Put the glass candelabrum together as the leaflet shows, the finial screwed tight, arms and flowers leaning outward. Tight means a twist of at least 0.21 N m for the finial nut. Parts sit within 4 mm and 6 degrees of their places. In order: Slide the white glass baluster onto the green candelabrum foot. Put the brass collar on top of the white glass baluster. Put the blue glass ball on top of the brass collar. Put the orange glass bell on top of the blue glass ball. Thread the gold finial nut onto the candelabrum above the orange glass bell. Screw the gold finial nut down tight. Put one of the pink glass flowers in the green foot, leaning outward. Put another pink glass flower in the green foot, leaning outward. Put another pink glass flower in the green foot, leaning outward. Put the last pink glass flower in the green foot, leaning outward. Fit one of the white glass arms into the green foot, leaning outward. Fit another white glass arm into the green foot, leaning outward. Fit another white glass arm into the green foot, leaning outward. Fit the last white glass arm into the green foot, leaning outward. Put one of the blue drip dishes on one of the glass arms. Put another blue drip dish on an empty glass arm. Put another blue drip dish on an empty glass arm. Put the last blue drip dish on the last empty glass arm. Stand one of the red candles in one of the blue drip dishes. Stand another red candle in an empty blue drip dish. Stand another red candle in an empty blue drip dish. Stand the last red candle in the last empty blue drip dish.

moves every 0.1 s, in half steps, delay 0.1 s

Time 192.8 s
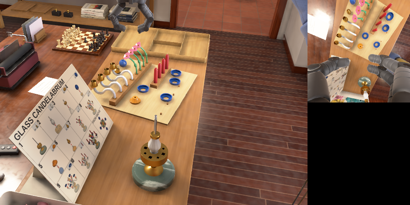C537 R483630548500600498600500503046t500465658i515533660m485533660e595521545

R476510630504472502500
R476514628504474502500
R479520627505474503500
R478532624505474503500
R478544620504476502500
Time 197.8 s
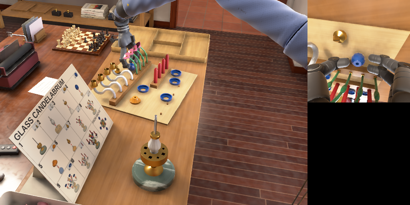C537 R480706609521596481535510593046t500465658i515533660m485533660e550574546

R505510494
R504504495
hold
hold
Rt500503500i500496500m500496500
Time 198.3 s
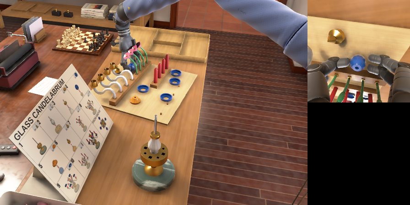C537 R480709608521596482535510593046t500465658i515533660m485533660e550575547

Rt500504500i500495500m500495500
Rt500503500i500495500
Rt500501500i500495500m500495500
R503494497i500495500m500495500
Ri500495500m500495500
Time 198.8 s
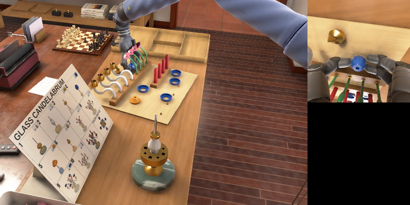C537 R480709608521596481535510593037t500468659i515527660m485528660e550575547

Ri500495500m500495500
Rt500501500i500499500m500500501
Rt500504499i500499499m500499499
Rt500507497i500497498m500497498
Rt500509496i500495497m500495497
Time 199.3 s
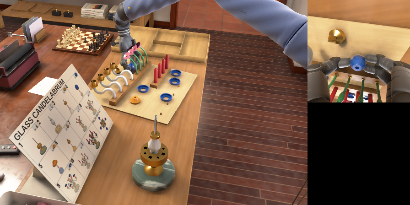C537 R480709608521596481535510593034t500468659i515524660m485525660e550575547

Rt500507497
R502494496t500508498i500493498m500493498
hold
hold
R503496497m500494498
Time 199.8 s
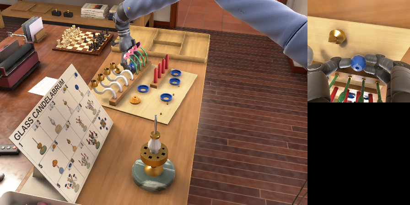C537 R480709608521596481535510593031t500470659i515523660m485524660e550575547

hold
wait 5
R497480501
R490462507
R482444511
R480434515
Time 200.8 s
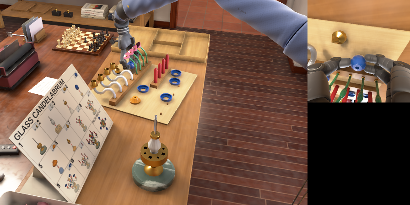C537 R479706608520596481535510593031t500470659i515523660m485524660e550574546

R477428516
R477430516
R477430516e476540489
R479430512
R486428502
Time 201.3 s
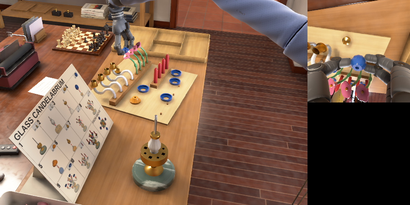C537 R471688613520596482535510593031t500470659i515523660m485524660e547574542

R495428487500502500500
R505440460500506500500
R513456438500506500500e506454483
R517462429501506498500e508450482
R519466421501506498500e516446483
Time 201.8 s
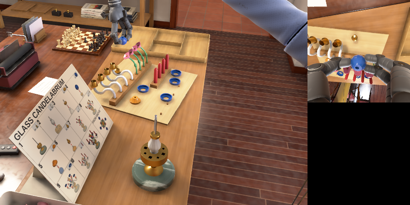C537 R470672607519596481538511592031t500470659i515523660m485524660e549562538

R521470411500506500500e522450490
R523470403500508500500e528460502
R523470396498508499500e533464509
R526474391499508497500e536466508
R527474383499508497500
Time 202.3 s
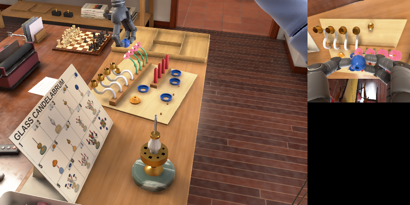C537 R476664582517597480545510589031t500470659i515523660m485524660e562542538

R528472376498508499500
R529472375498508499500
R530472373498508499500
R527472374498510499500e533494519
R527474374498510499500e528500521
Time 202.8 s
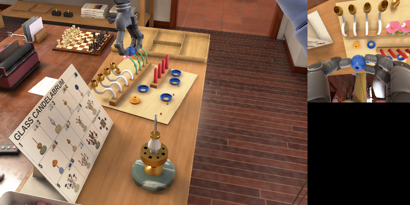C537 R483657549516597480551509585031t500470659i515523660m485524660e578530543

R528474372496508498500e522502519
R528472372496508498500
R528474372498510499500
R529474375498510499500
R529472375496508498500
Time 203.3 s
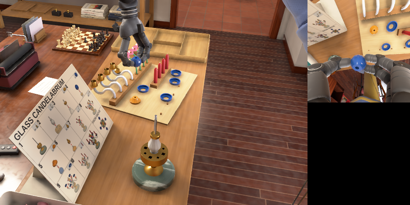C537 R491651514514597479559509580031t500470659i515523660m485524660e587528548

R528472372496508498500
R528474372496510500500
R528474372497510501500
R530474373498508499500
R528474372496508498500
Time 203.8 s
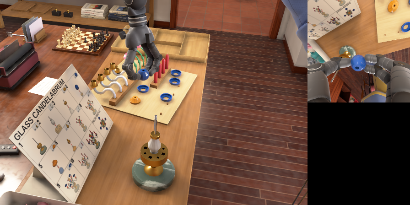C537 R498644480512597477566509575031t500470659i515523660m485524660e587529548

R527476374496508500500
R527480378496508500500
R527486389496508498500
R522494404496508498500
R516502422496506500500
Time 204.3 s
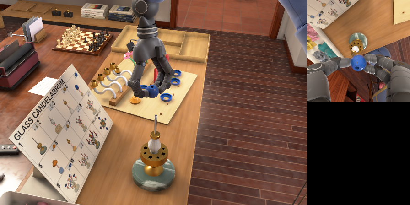C537 R506639447511597477571509570031t500470659i515523660m485524660e580527541

R514508440496504500500
R510512463
R505512480497502501500
R502506490
R503500497t500509496i500494498
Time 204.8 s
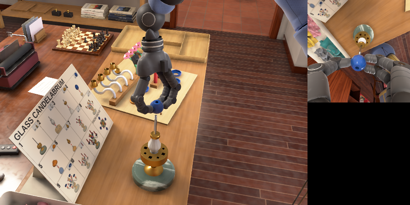C537 R509642433510596475574510567031t500470659i515523660m485524660e574527536

hold
hold
hold
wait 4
R503498499
hold
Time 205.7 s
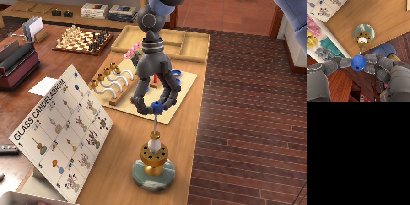C537 R509642433510596474574510567031t500470659i515523660m485524660e574528537

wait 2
R502498501
R501502503499500502500
R501504503
R502506501499500502500
R503506499
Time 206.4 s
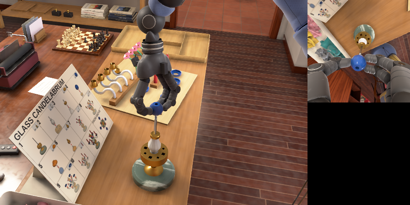C537 R508644434509596474574511567031t500470659i515523660m485524660e573529538

R503506499
R503506499
R503506499
R503508499
R503508499
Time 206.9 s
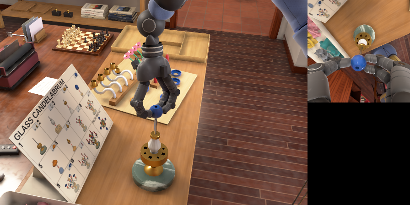C537 R508646434509596474574512567031t500470659i515523660m485524660e573530538

R503506499
R503506499
R503506499
R503506499
hold
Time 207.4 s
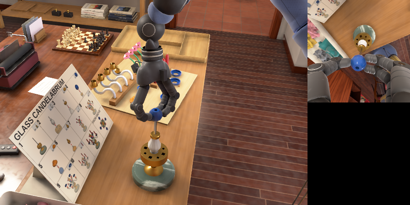C537 R508649434509596474574512567031t500470659i515523660m485524660e571531538

R503498499
hold
hold
R503510499
R504522500
R503532499
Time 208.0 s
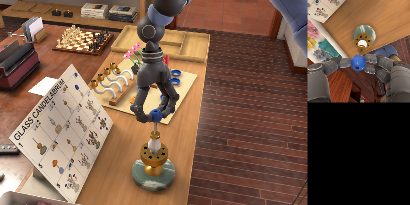C537 R508651434509596474574512567031t500470659i515523660m485524660e571532538

R503536499
R503536499
R504532500
R504522500
R503512499
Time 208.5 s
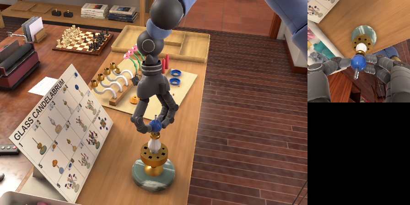C537 R508662434509596474574511567031t500470659i515523660m485524660e566536538

hold
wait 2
Rt500504498i500497499m500497499
R503498499t500501500i500499500m500499500
Rt500498500i500501500m500501500
Rt500497500i500503500m500503500
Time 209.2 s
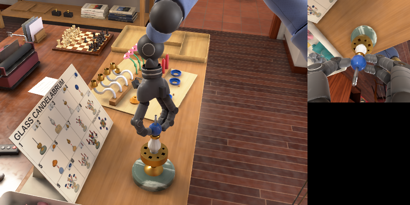C537 R508664434509596474574512567032t500470659i515524660m485524660e566537538

Rt500497500i500504500m500504500
hold
Rt500500499i500503500
Rt500502500m500501500
R503494499t500497501i500507501m500507501
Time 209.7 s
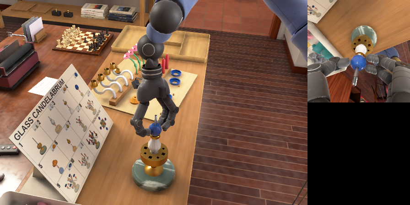C537 R508664434509596474574512567040t500466659i515528661m485528660e566537538

R503478499
R503458497
R505434498
R504420502500504500500
R500422513504516495500i500501500e528484511
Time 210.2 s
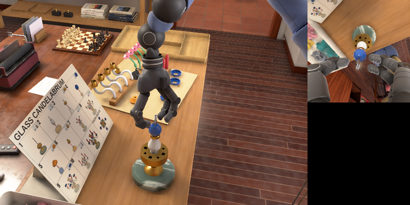C537 R509653434508596473574512566049t500464660i515535661m485535661e569534538

R496438533506532492500e525492512
R488478565510550487500e522506523
R484514596513562486500
R480538610515564487500
R480548614514564489500
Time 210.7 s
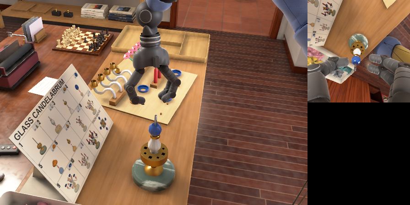C537 R505646451507597478595500530049t500463660i515535661m485535661e577534545

R482556615513562491500
R482558615515562491500
R481558612515560491500
R481558612514560493500
R483560613513560495500
